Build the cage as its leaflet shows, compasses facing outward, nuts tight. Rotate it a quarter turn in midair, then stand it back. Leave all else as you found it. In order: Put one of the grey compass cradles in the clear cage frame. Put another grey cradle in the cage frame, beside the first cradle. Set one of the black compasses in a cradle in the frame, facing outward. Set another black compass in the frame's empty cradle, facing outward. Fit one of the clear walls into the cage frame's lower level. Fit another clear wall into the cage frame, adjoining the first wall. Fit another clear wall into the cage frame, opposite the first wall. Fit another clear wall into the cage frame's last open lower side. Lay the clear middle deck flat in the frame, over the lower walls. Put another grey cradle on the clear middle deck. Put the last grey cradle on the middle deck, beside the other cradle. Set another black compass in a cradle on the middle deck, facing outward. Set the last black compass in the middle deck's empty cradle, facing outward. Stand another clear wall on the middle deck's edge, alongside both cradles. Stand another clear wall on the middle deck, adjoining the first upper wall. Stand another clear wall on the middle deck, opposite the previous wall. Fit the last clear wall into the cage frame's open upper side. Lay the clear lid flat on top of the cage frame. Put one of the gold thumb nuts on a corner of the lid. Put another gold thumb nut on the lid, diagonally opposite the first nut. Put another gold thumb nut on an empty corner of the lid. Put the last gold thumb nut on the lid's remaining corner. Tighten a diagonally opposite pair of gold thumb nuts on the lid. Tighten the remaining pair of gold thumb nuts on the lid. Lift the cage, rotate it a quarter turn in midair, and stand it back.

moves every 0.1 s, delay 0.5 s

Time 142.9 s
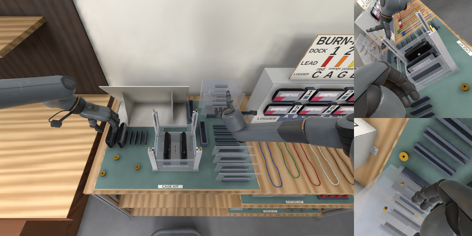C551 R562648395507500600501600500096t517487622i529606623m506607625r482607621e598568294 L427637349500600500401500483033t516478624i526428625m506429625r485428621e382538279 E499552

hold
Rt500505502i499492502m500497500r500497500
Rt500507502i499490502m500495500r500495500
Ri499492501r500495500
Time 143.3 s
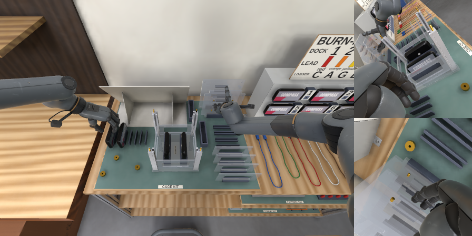C551 R562648403507501600501600499096t517487622i529606623m506607625r482607621e593570297 L427637348500600500401500483033t516478624i526428625m506429625r485428621e382538279 E499552

Rt500506500i500499500m500496499r500495500
Rt500501500i500501500m500496499r500495500
Rm500495500r500495500
Rm500494500r500495500
R500500500m500494500r500500501
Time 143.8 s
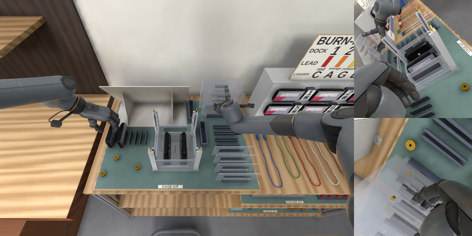C551 R562648403507501600501600499094t517491623i528600625m506604625r482604621e592570297 L427637348500600500401500483033t516478624i526428625m506429625r485428621e382538279 E499552

Rt500514502i499492501m500497500r500498500
Rt501528502i499485502m500495500r500497500
Rt501538500i499480502m500491500r500496500
Rt501535500m500490500r500494501
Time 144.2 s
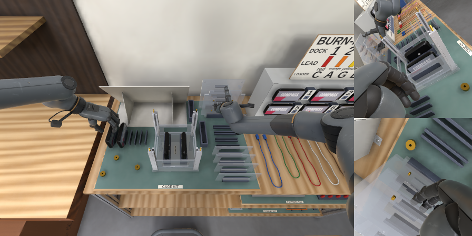C551 R562648403507501600501600499090t517493623i529600624m506599624r483599621e593570297 L427637348500600500401500483033t516478624i526428625m506429625r485428621e382538279 E499552

Rr500493501
hold
hold
hold
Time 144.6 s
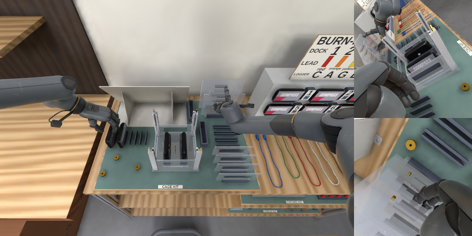C551 R562648403507501600501600499085t517496624i528598625m506597624r483598621e592570297 L427637348500600500401500483033t516478624i526428625m506429625r485428621e382538279 E499552

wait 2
R500490499
R499477498499501501500
R497463493496504505500
R495454485491508509500
R493452478487511511500
R492451477487514513500e509451499
R492454478486514514500
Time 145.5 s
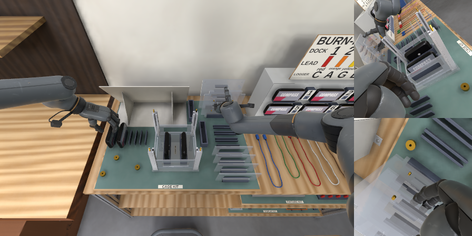C551 R562647403507501600501600499083t516498624i528598625m506597624r483598621e593569297 L427637348500600500401500483033t516478624i526428625m506429625r485428621e382538279 E499552

R493456480486514514500t503532500i499480502
R493458480486515514500
R492461479486515514500
R489464479486514514500
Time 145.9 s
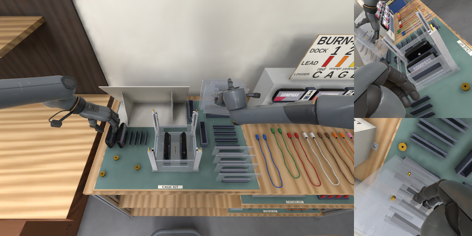C551 R561630397517513598489599489083t516498624i528598625m506597624r483598621e599552296 L427637348500600500401500483033t516478624i526428625m506429625r485428621e382538279 E499552

R487470478486514514500
R484477478485514514500
R483483480485515514500
R481491481486515515500
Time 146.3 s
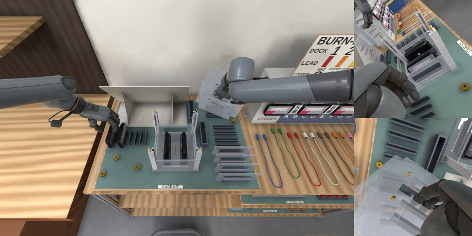C551 R558613387532537587465590474083t517498624i528598625m506597624r483598621e602535293 L427637348500600500401500483033t516478624i526428625m506429625r485428621e382538279 E499552

R479497480486515515500
R476505479485514515500
R474511479485514515500e495504506
R472518480486515514500e494508508
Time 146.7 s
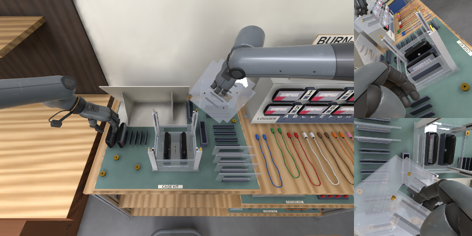C551 R553601377538561570442574467083t517498624i528598625m506597624r483598621e603528292 L427637348500600500401500483033t516478624i526428625m506429625r485428621e382538279 E499552

R469523480486514514500e495512508
R469527479486514515500e496515507
R469528480486514515500e496518507
R470530480486513515500e496521507
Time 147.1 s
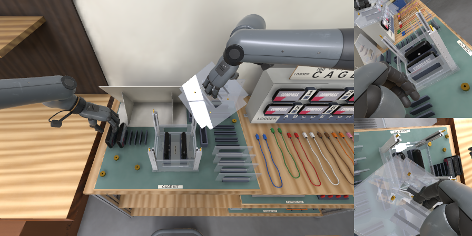C551 R544601368535581547421552468083t517498624i528598625m506596624r483598621e602528292 L427637348500600500401500483033t516478624i526428625m506429625r485428621e382538279 E499552

R471531480487513514500e497521505
R474531482489512513500e497524505
R479530485491510511500e497522504
R488527491494506507500
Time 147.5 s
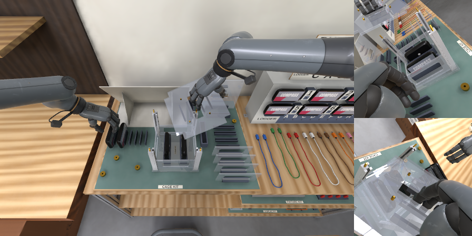C551 R530611358524595521407529479083t517498624i528598625m506596624r483598621e600532296 L427637348500600500401500483033t516478624i526428625m506429625r485428621e382538279 E499552

R495522496
R499510499
hold
hold
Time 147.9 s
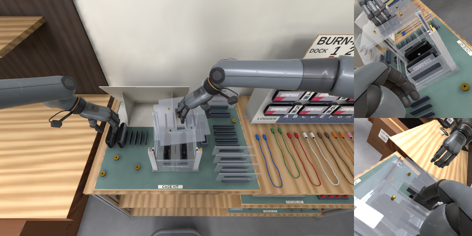C551 R517626349507600499400507495083t517498624i528598625m506596624r483597621e598542299 L427637348500600500401500483033t516478624i526428625m506429625r485428621e382538279 E499552

hold
R500499500
R500499500
R500501500499500502500
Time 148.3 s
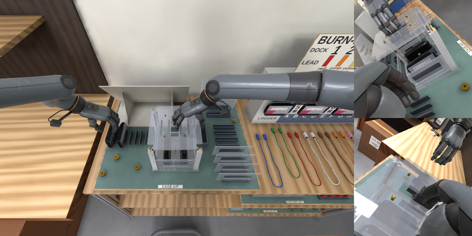C551 R514634347502600494400502500083t517498624i528598625m506596624r483597621e596547300 L427636348500600500401500483033t516478624i526428625m506429625r485428621e382538278 E499552

R500506500498500503500
R501509500497500502500
R501509501497500502500
R500507500498500502500
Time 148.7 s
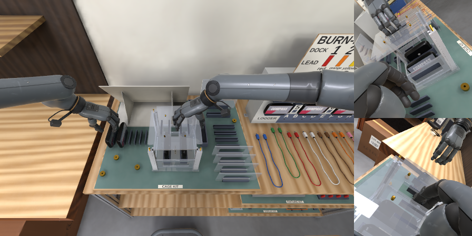C551 R514634347502600494400502500083t517498624i528598625m506596624r483597621e596547300 L427636348500600500401500483033t516478624i526428625m506429625r485428621e382538279 E499552

hold
hold
hold
Rt501532500i499480502m500490500
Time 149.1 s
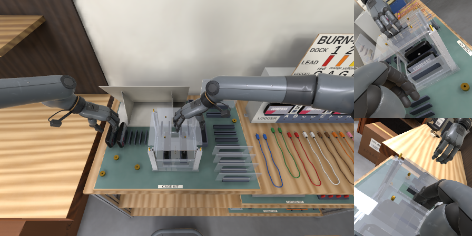C551 R514638347500600491400500500083t517498624i528598625m506596624r483597621e595550300 L427636348500600500401500483033t516478624i526428625m506429625r485428621e382538279 E499552

hold
hold
hold
R500501500499500501500
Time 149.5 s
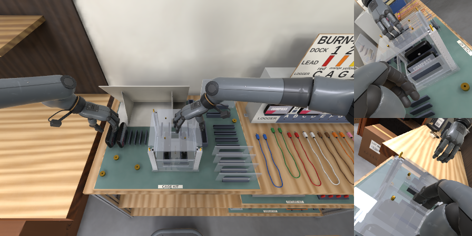C551 R514639347499599489400499500083t517498624i528598625m506596624r483597621e595552300 L427636348500600500401500483033t516478624i526428625m506429625r485428621e382538279 E499552

R501504500
R500505499
R500504499
R500502499
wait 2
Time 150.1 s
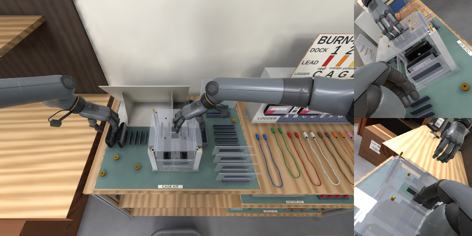C551 R514640347499599489400499500083t517498624i528598625m506596624r483597621e595552300 L427636348500600500401500483033t516478624i526428625m506429625r485428621e382538279 E499552

R500508500500500500500
R500518500e493508503
R500524499
R499524500
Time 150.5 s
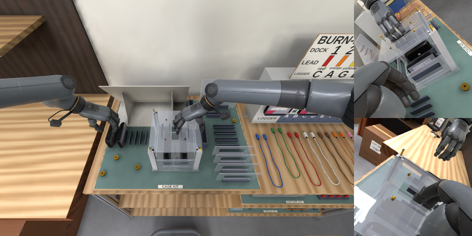C551 R514642347499599488400499500083t517498624i528598625m506596624r483597621e594554300 L427636348500600500401500483033t516478624i526428625m506429625r485428621e382538279 E499552

R500525499
R500524499
R500520499
R500515499
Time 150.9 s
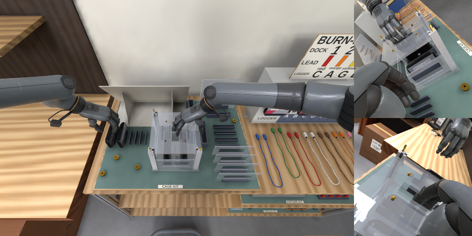C551 R514647347500599488400500500083t517498624i528598625m506596624r483597621e593556301 L427637348500600500401500483033t516478624i526428625m506429625r485428621e382538279 E499552

R500512500
R500509500
hold
R500500499
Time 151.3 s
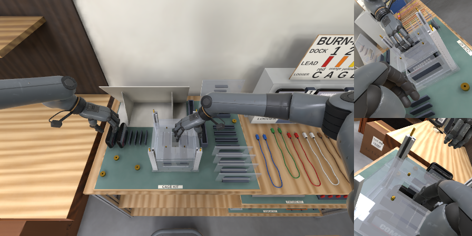C551 R514658347500599488400500500083t517498624i528598625m506596624r483597621e589564301 L427637348500600500401500483033t516478624i526428625m506429625r485428621e382538279 E499552

hold
hold
R500501500500500500500t500516501i500490501m500495500r500497501
Rt501500500i500499500m500499500r500499500
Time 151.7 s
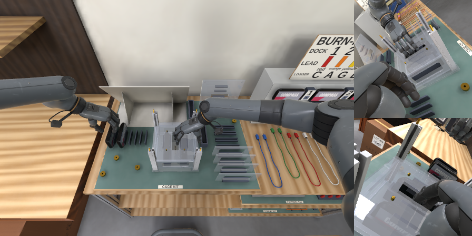C551 R514665347500599488400499500083t517498624i528598625m506596624r483597621e587568301 L427637348500600500401500483033t516478624i526428625m506429625r485428621e382538279 E499552

Rt500499500i500501500m500501500r500501500
Rt500499500i500502500m500502500r500502500
Rt500500501i500502501m500503500r500503500
Rt500499500i500502500m500503500r500503500
Rt500494499i500505499m500509500r499506500
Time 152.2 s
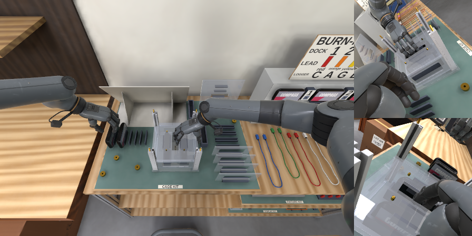C551 R514665347500599489400500500083t517497624i528598625m506596624r483597621e587568301 L427637348500600500401500483033t516478624i526428625m506429625r485428621e382538279 E499552

Rt500493498i500503499r499506500
Rt500494498i500504499
Rt500498499r500502500
Rt500501500i500501500
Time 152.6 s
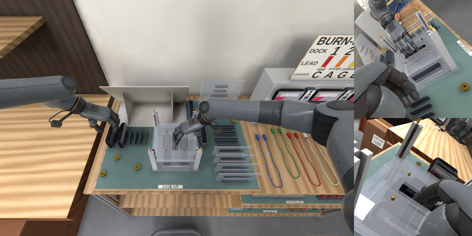C551 R514665347499599489400499500090t517494623i529602624m506598624r483599621e587568301 L427637348500600500401500483033t516478624i526428625m506429625r485428621e382538279 E499552

hold
hold
hold
Ri500499500
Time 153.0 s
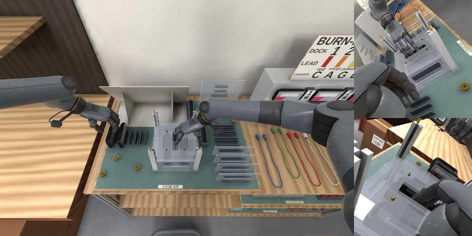C551 R514665347499599489400499500096t517486622i529606623m506607624r482606621e587568301 L427637348500600500401500483033t516478624i526428625m506429625r485428621e382538279 E499552

hold
hold
hold
hold
hold
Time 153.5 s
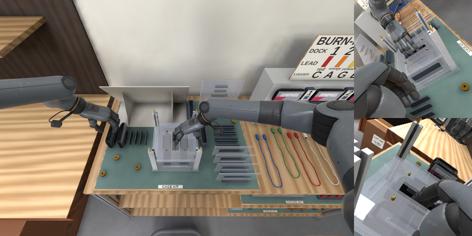C551 R514665347499599489400499500096t517487621i529606623m506607624r482607621e587568301 L427637348500600500401500483033t516478624i526428625m506429625r485428621e382538279 E499552

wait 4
R500494499e502493501
R500483499e506486501
R500469501e510478501
R500457500e513471500
R501450500m500499500r500499500
R502449500500500500500
R503455501t500504501i500497501m500496500r500497500
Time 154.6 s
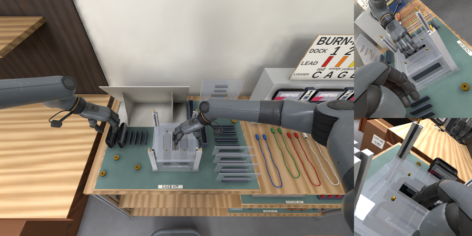C551 R514664347499599489400499500096t517487621i529606623m506607624r482607621e587567301 L427637348500600500401500483033t516478624i526428625m506429625r485428621e382538279 E499552

R505465503500500500500m500497500r500497500
R507477505500500499500t500506502i499495501m500495500r500496500e504486498
R508485506t500505502i500495501m500499500r500496500
R508491506501499500500t500512503i499491502m500497501r501494500
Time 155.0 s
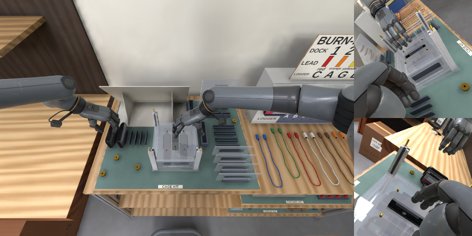C551 R514647347499599489400499500096t517487621i529606623m506607624r482607621e593556301 L427637348500600500401500483033t516478624i526428625m506429625r485428621e382538279 E499552

R508496505t500502500i500496500m500495500r500497500
R508499504501500500500t500500499i500497500r500496500
R506500503t500499498m500496499r500497500
R505500503t500502499i500497500m500495500r500496500
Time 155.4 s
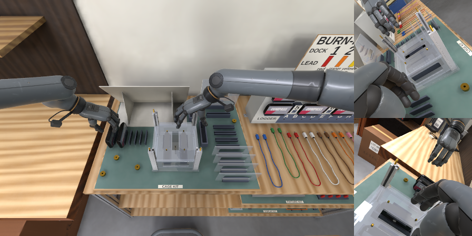C551 R516631348500599490400500500095t517491623i529602624m506603624r482603621e597547299 L427637349500600500401500483033t516478624i526428625m506429625r485428621e382538279 E499552

R506501504t500502500i500499500m500499500r500496500
R507501504501500500500t500510501i500494500m500496500r501494500
R508501505t500503500i500499499r500499500
R508502505501500500500t500504500i500497500m500495501r500495500
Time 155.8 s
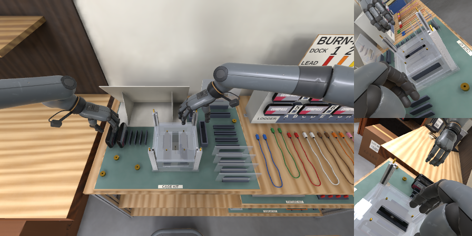C551 R520629351500600491400500499082t517498624i528595625m506598624r483597621e598546298 L427637348500600500401500483033t516478624i526428625m506429625r485428621e382538279 E499552

R509502505t500502500i500496500m500495501
R509501505501500500500t500504500i499494500m500495500r500495500
R509501506m500495500r500495500
R509502506501499499500t500508500i500495500m500495500r500495500
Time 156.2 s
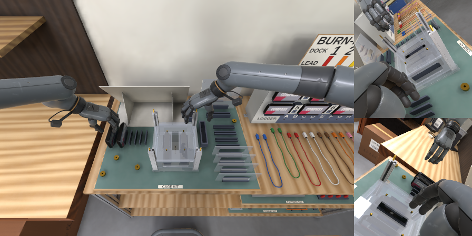C551 R522629352500600492400500499075t517501624i528592625m506594624r483592621e599547298 L427637348500600500401500483033t516478624i526428625m506429625r485428621e382538279 E499552

R508502505501499499500t500503500i500495500m500495500r500495500
R508501505502500500500t500507500i500495500m500495500r500495500
R509501505t500503500i500495500m500495500r500495500
R508501505501500500500t500508500i500495500m500495500r500495500e500498500
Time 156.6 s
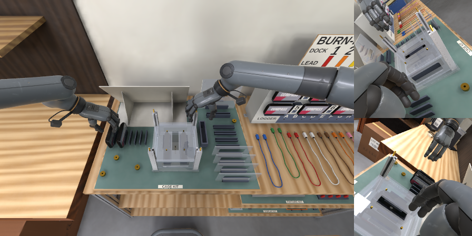C551 R526629355500600493400500499064t517506624i527587625m506588625r484587621e600548297 L427637348500600500401500483033t516478624i526428625m506429625r485428621e382538279 E499552

R507501504t500503500i500495500m500495500r500495500
R505501504t500503500i500495500m500495500r500495500
R505502503501500500500t500504500i500495500m500495500r500495500
R506502503i500495500m500495500r500495500
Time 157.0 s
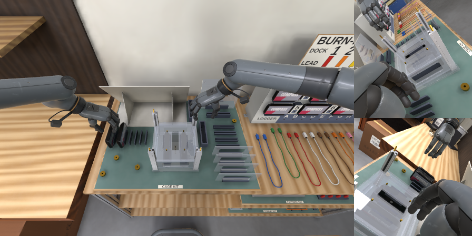C551 R530630357500600495400500499052t517512624i527581625m506581625r484581621e600548296 L427637348500600500401500483033t516478624i526428625m506429625r485428621e382538279 E499552

R508504504t499505500i500495500m500494500r500495500
R508508505501499500500t499505500i500495500m500495500r500495500
R508512505t500505500i500495500m500494500r500495500
R508519505501500500500t500506500i500495500m500494500r500495500
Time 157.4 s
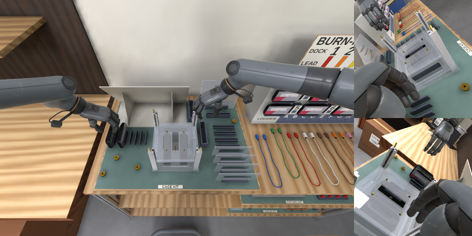C551 R533631359500600496400500499040t517518624i526575625m506575625r485574621e600549296 L427637348500600500401500483033t516478624i526428625m506429625r485428621e382538279 E499552

R507528505t500506500i500495500r500496500
R505537503501500499500t500506500m500497500r500497500e491518504
R503544502t501506498i500496499m500497499e488522504
R501547501t500502500i500499500m500499500e485526504
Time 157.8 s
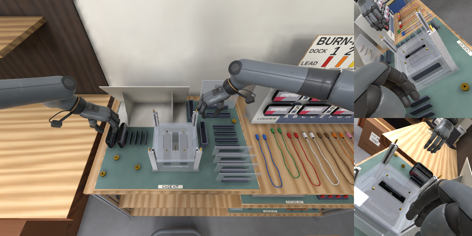C551 R536633361500600498400500498028t517523624i525568625m506568625r486568621e600550296 L427637348500600500401500483033t516478624i526428625m506429625r485428621e382538279 E499552

R501548500e483529503
R500541500e483525502
R500531499e486519502
R500519499
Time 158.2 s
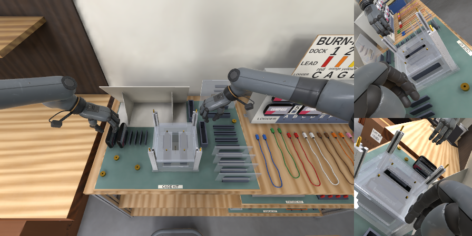C551 R539645363501600498400501498016t517530624i525562625m506562625r486563621e598557298 L427637348500600500401500483033t516478624i526428625m506429625r485428621e382538279 E499552

R500508499
hold
hold
hold
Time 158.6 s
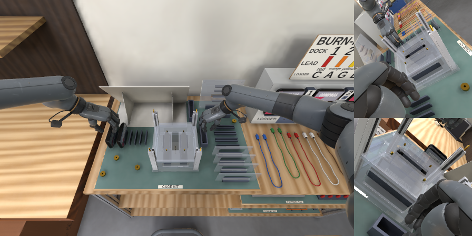C551 R539665363501600498400501498013t517532624i525561625m506561625r486562621e590569299 L427637348500600500401500483033t516478624i526428625m506429625r485428621e382538279 E499552

R500510501500500501500
R500520501
R499524500
R500520501
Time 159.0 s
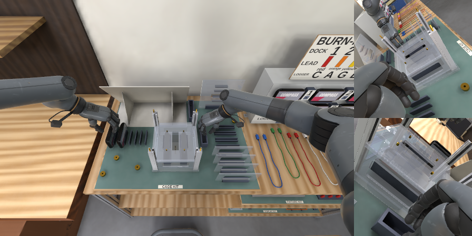C551 R539670363501600499400501498013t517532624i525561625m506561625r486562621e588572299 L427637348500600500401500483033t516478624i526428625m506429625r485428621e382538279 E499552

R500512499
hold
Rt500506500i500495500m500497501r500495500
hold
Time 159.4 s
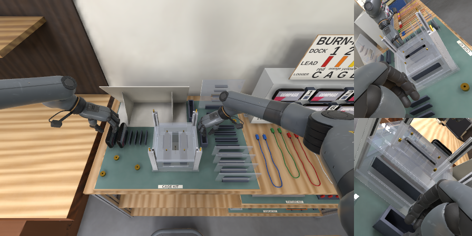C551 R539674363500600499400500498013t517532624i525561625m506561625r486562621e585575300 L427637348500600500401500483033t516478624i526428625m506429625r485428621e382538279 E499552

Rt500507500i499494500m500497501r501494500
Rt500502499i499494500m500497501r501494500
Rt500501499m500496501
Rt501509497i500497498m500500499r500495500
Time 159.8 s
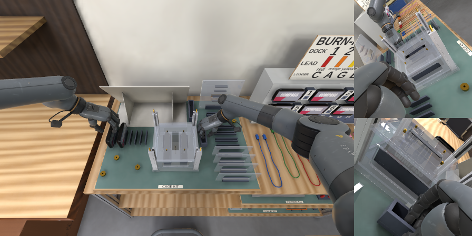C551 R539678364500600500400500498012t517532624i525561625m506559624r486562621e582579300 L427637349500600500401500483033t516478624i526428625m506429625r485428621e382538280 E499552

Rt502518494i500495497m500500498
Rt503525492i499492496m500498498r500496498
Rt503524491i499490496r500495498
Rt503523492
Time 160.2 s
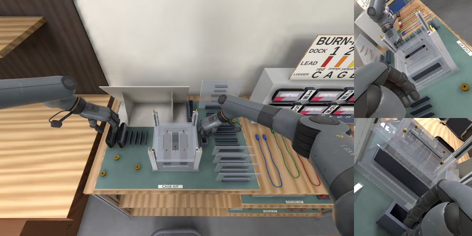C551 R539678364499600500400499498003t517535625i524555625m506555625r487555621e582579300 L427637349500600500401500483033t516478624i526428625m506429625r485428621e382538280 E499552

Rr500494497
hold
hold
R501495500
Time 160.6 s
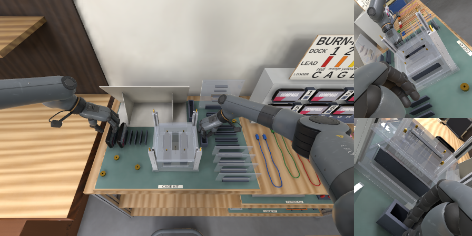C551 R539678364499600500400499497001t516537624i524554624m506554623r487553622e582579300 L427637349500600500401500483033t516478624i526428625m506429625r485428621e382538279 E499552

R501486500
R500479501e513483502
R500480499t502521492i499487495m500495497r500498499
R500488499
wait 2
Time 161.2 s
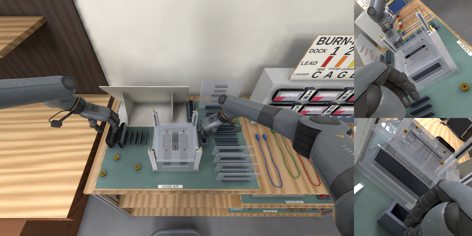C551 R539678363500600499400500497001t517538624i524555625m506555624r487552621e582578299 L427637349500600500401500483033t516478624i526428625m506429625r485428621e382538279 E499552

hold
hold
R500489500
R500476499
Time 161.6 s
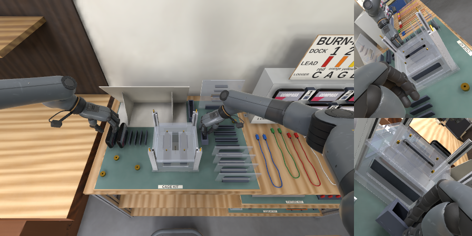C551 R539671363500600499400500498000t517539624i524556625m506555624r487550620e587573300 L427637349500600500401500483033t516478624i526428625m506429625r485428621e382538279 E499552

R500464500
R500456500e518471498
R499451500e517468498
R499449500e515469497
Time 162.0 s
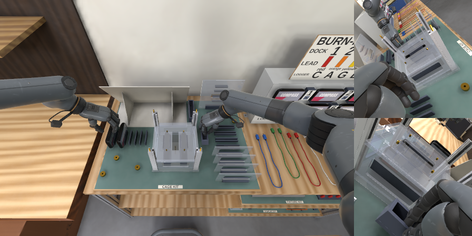C551 R539671363500600499400500498000t517539624i524556625m506555624r487550620e587573299 L427637348500600500401500483033t516478624i526428625m506429625r485428621e382538279 E499552

R500449499t503520492m500494497r500499500e513471496
R499449499
R496450496
R493453493
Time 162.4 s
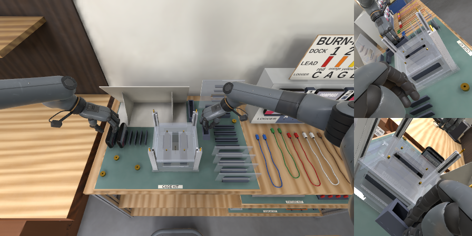C551 R539657363500600499400500498000t517539624i524556625m506555624r487550620e594564299 L427637348500600500401500483033t516478624i526428625m506429625r485428621e382538279 E499552

R489464489500500501500
R486476487500500502500e505486496
R487488489
R490495492
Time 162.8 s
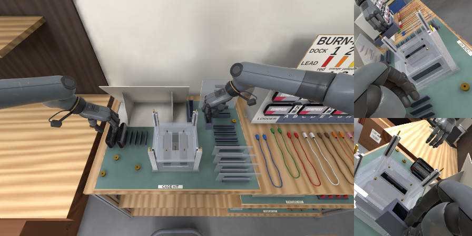C551 R539634363500600499400500498000t517539624i524556625m506555624r487550621e600551296 L427637348500600500401500483033t516478624i526428625m506429625r485428621e382538279 E499552

R489498491500499501500
R486499487500499502500
R480498481501499503500
R476497477503499504500
